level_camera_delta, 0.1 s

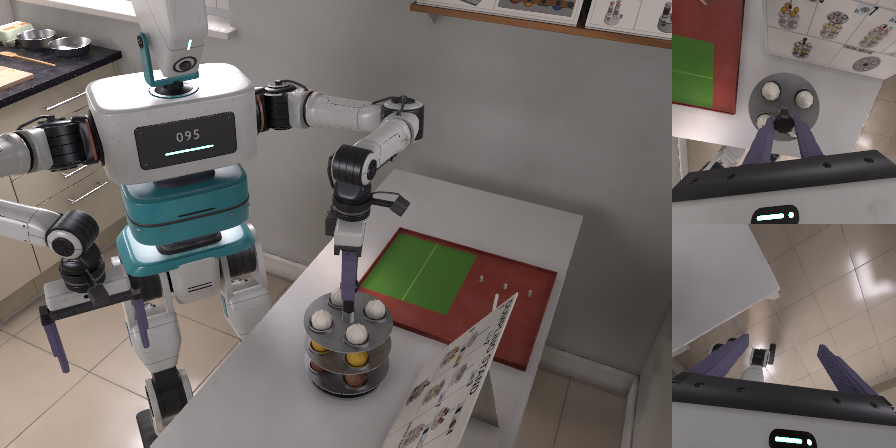R -403 819 786, 0 100 0, -89 0 -45, 128. L 38 746 891, 0 100 0, -12 0 -99, 35. Base. Camera 1758, 1 56 83, 100 -2 0

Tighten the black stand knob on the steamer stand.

R500500501 L499500502500519500497 B500500500
